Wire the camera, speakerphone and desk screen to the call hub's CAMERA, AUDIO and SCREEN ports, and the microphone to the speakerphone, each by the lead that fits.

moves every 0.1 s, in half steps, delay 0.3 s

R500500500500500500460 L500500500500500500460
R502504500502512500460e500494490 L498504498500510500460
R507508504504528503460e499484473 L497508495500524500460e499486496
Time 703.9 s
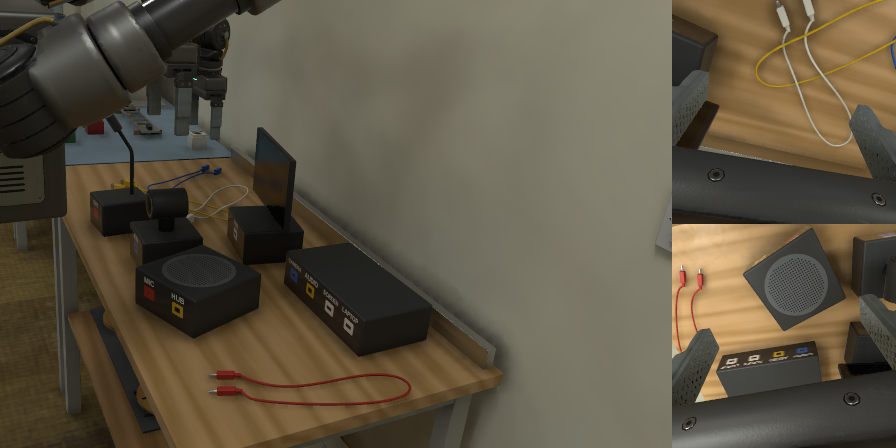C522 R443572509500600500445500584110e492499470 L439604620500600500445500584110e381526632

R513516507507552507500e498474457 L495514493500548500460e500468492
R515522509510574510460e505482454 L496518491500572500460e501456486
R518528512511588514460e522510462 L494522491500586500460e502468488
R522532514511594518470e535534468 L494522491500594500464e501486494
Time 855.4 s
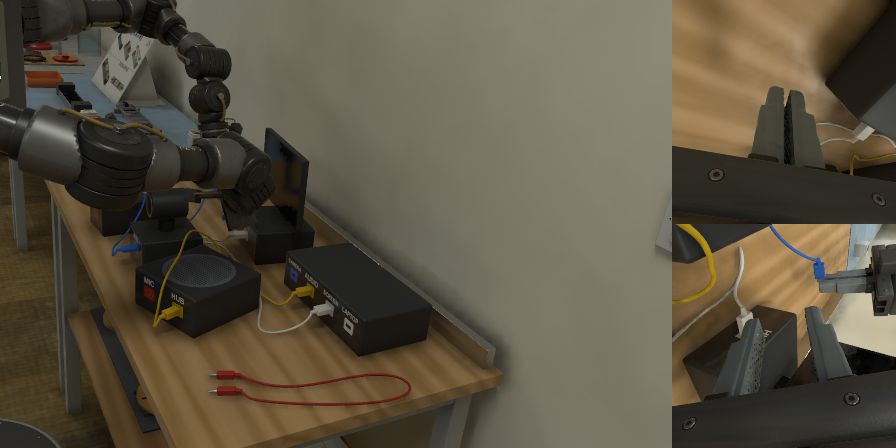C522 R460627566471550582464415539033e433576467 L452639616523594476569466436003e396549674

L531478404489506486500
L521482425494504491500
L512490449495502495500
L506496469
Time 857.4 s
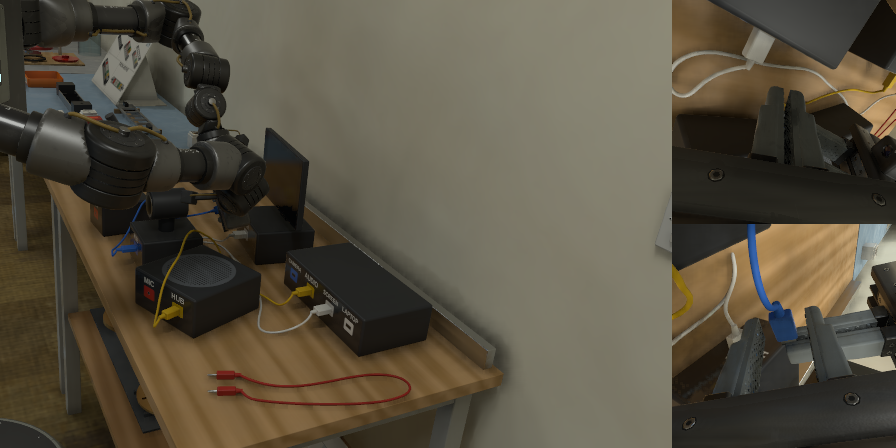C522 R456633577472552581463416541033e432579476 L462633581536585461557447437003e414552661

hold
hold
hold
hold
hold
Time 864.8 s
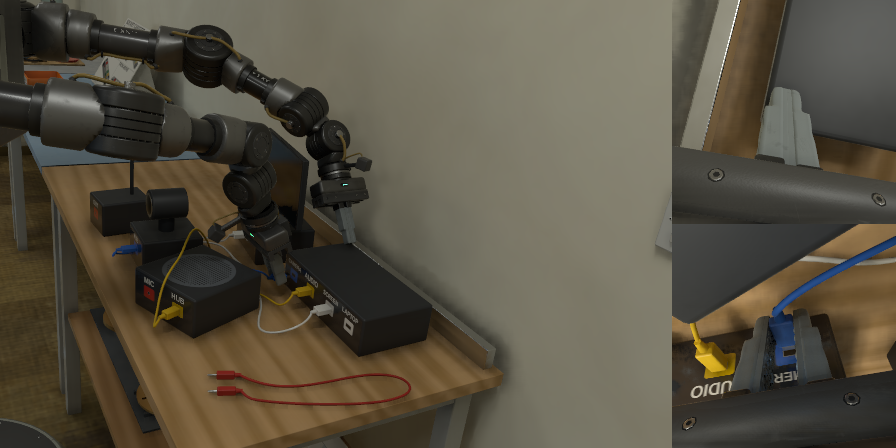C522 R492650538530594518448500585016e435565480 L525638564531582451415500447000e442561607

R507504504
R505506503
hold
R506504501
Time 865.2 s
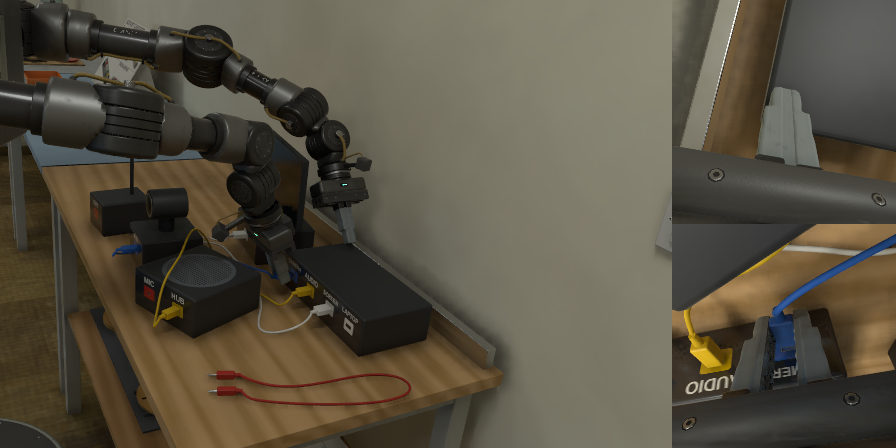C522 R493650539530594518448500585016e434566483 L525638564531581451415500447000e442561607

R506502501
R505502503
hold
hold
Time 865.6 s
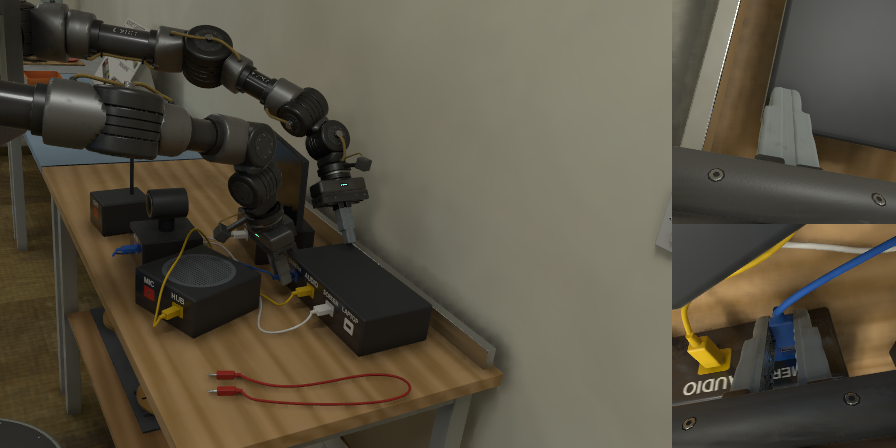C522 R494650539530594518448500585016e434566484 L525638564531581451415500447000e442561607

R511502504 L498512498
R515500507 L498514498
R516502509
R520502512
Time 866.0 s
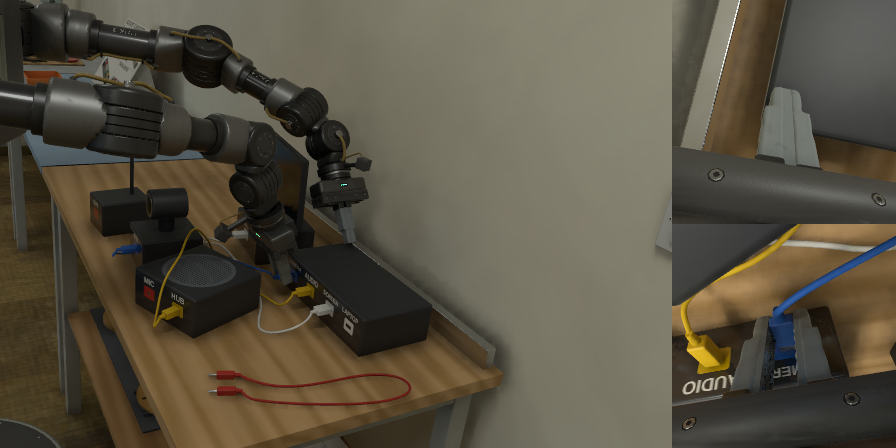C522 R494650539529594518448500585016e434566485 L525638564531581451415500447000e442561607

hold
hold
R509502506 L496516497
R505502503
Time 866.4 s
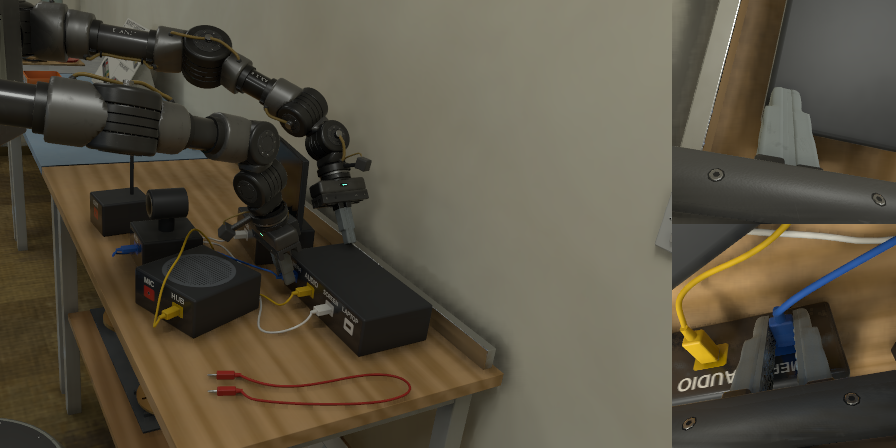C522 R496650540528594518448500585016e433567489 L525638564531581451415501447000e442561607

R504502503
R504502501
hold
R502502502
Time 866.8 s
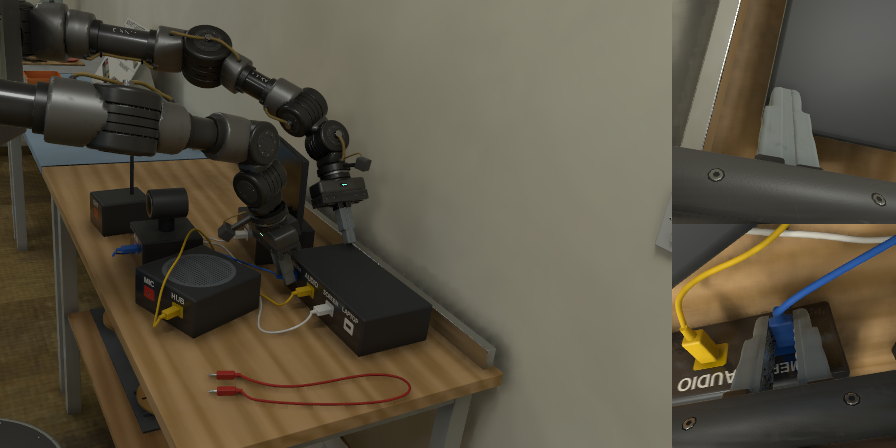C522 R496650540529594518448500585016e433567488 L525638564532581451415501447000e442561608

hold
hold
R502502502500500500514
hold
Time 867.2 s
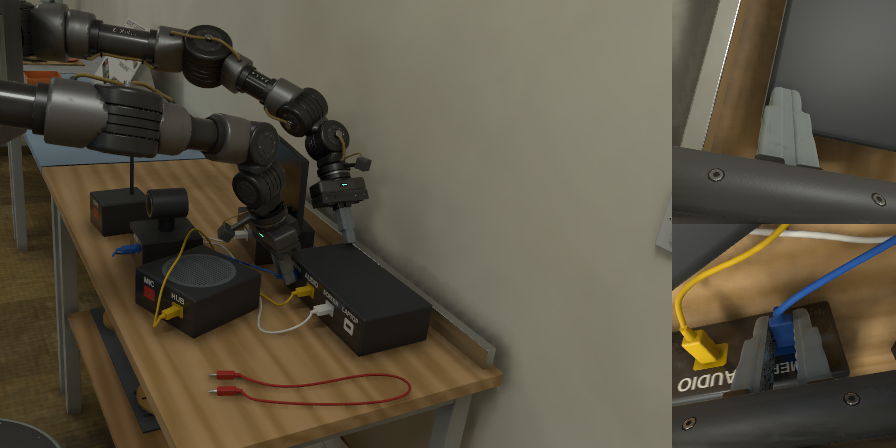C522 R496650540530594518448500585016e433567487 L525638564531581451415501447000e442561608

hold
R502502500
R502498498 L498512498
R497482495 L498496498
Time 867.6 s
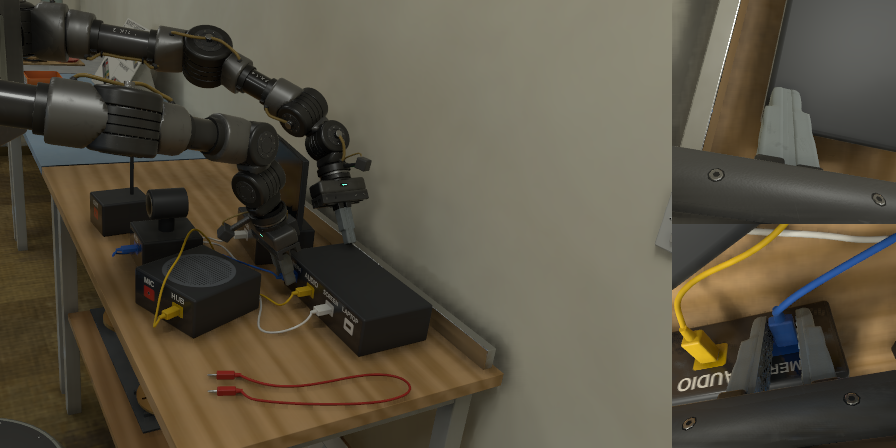C522 R495650541530594518448500585027e433567487 L525638564531581451415501447000e442561608

R490462490500496500500e514462470 L498474498
R478442477494482501500 L500432498
R471430462486464499500 L500396500
R472434448480444500500 L498376498
